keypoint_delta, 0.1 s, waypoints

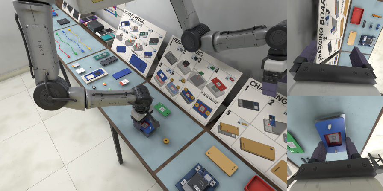R -6 708 497, 0 100 0, -69 0 -72, 55. L 455 418 443, 23 93 -29, -79 0 -62, 94. Base. Camera 747, 0 73 69, 100 0 0

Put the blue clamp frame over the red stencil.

R500500500507501508492501492 L500500500 B500500500
